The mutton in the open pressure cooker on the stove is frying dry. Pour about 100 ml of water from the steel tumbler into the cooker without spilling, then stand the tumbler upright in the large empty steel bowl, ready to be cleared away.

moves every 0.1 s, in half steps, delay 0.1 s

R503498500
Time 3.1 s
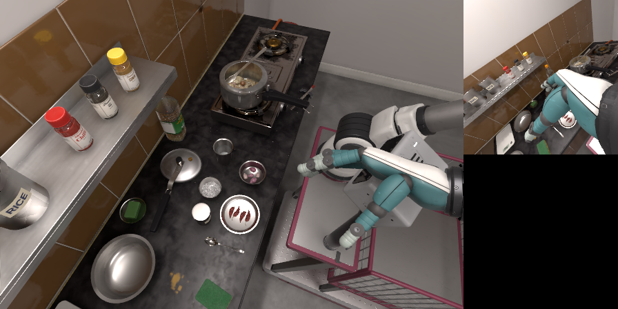C559 R529587280420553471472510595096t515488623i521606624m504606625r487607622e651582327

R501498498
R500500500501498498500
R497504498503494495500e498496506
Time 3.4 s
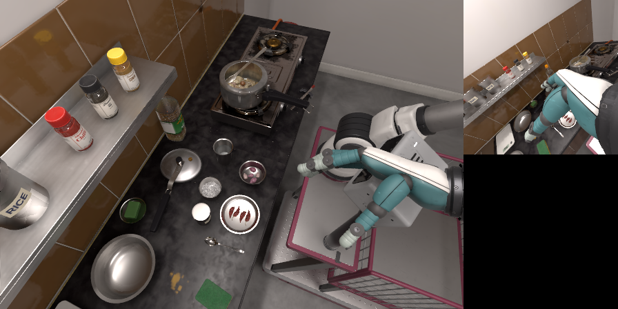C559 R529587280420553471472510595096t515488623i521606624m504606625r487607622e651582327

R494508498503488492500e496492509
R490512500505484489500e492490514
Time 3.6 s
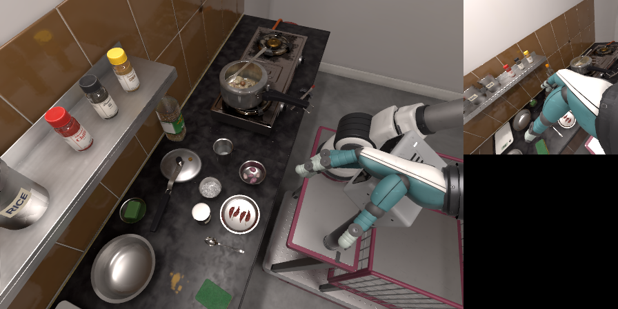C559 R529587280422555469469510595096t515488623i521606624m504606625r487607622e651581328

R487518501508480486500e489486519
R487522498509474484500e486482524
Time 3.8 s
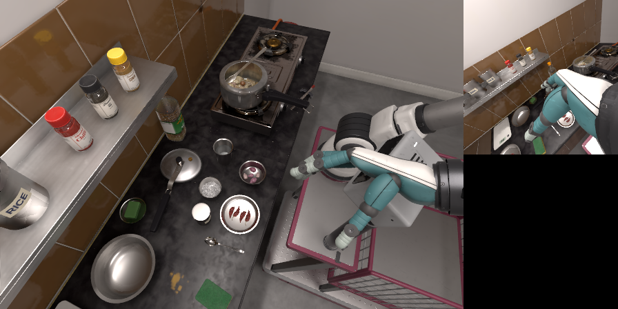C559 R527589280427559466464509593096t515488623i521606624m504606625r487607622e650580329

R485524497507470483500e485480529
R482528497508466481500e481478531
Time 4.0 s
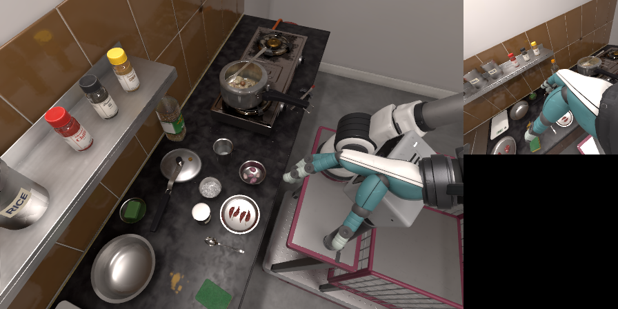C559 R526592280434564460455509589096t515488623i521606624m504606625r487607622e649578331

R480532498510462482500e477476533
R480534498510458482500e473476535
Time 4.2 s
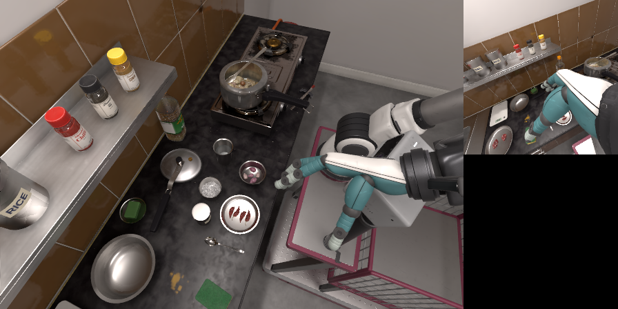C559 R524596279445570455445510583096t515488623i521606624m504606625r487607622e647576334

R479536495510454485500e469474537
R478540497509452487500e465474539
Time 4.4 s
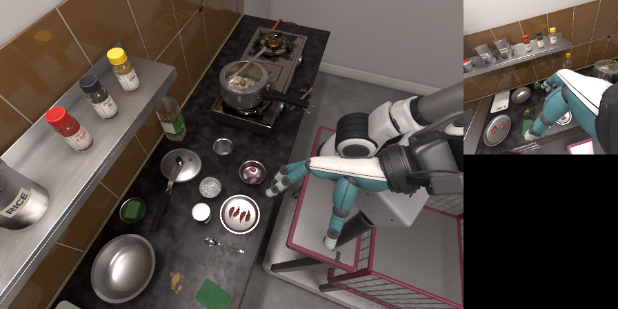C559 R522600279457575449433511573096t515488623i521606624m504606625r487607622e644574338

R478542497509450491500e463474540
R477544498509448494500e458474539
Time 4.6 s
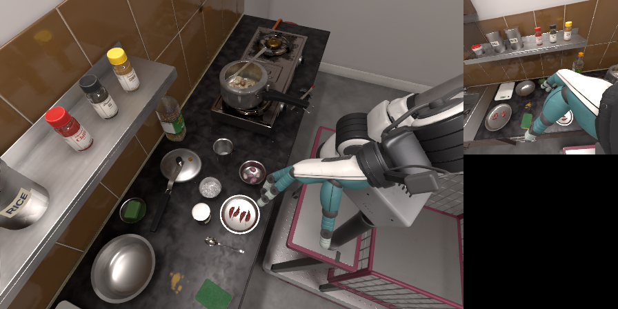C559 R520604279469578445422512561096t515488623i521606624m504606625r487607622e640571342

R477546498508448499500e454474538
R474550502507450500500e448474537
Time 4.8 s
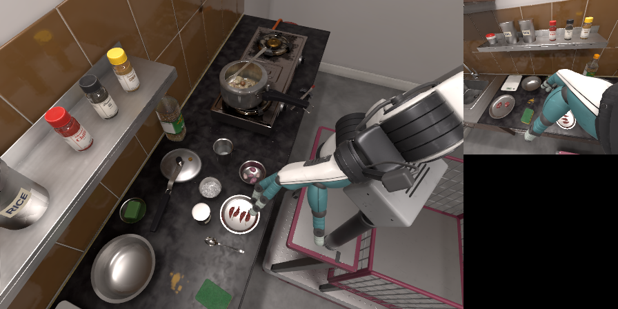C559 R518609278481580443412511546096t515488623i521606624m504606625r487607622e636568346

R473554503508452506500e444476534
R469558505508456510500e442478530
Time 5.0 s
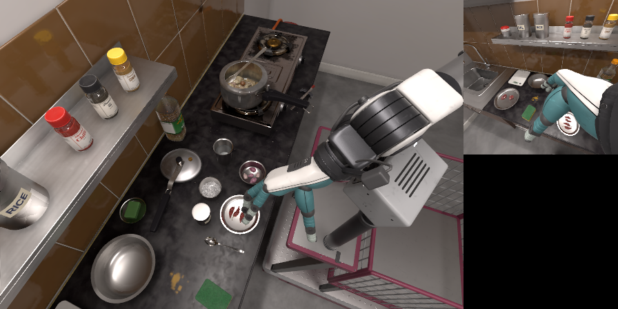C559 R515615279491582443405510529096t515488623i521606624m504606625r487607622e631565350

R465564508504462512500e437480527
R449570511492476511500e421480525
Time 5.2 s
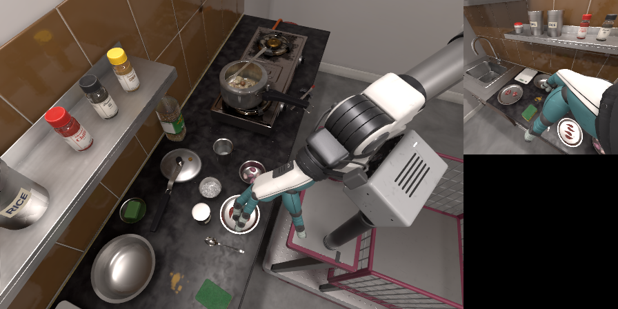C559 R512622280497583444401506514096t515488623i521606624m504606625r487607622e625563353

R428572516474504506500e409480522
R414564525458538497500e410484513
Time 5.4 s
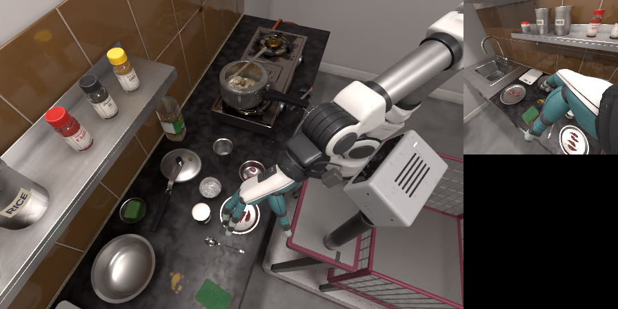C559 R506629281497580440400502507096t515488623i521606624m504606625r487607622e617561356

R410556545451562490500
R409562571450578487500e421494501
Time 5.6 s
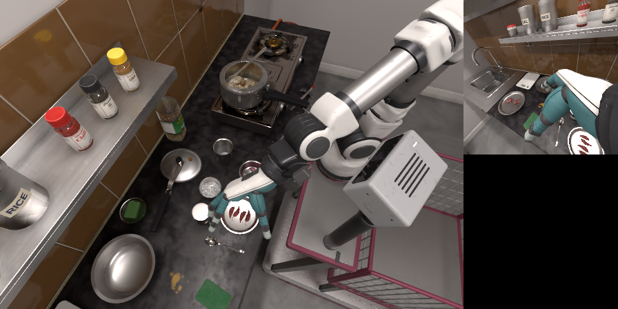C559 R496636284488569429403507523096t515488623i521606624m504606625r487607622e607559358

R421574596460584487500e425498499
R438592620471588485500
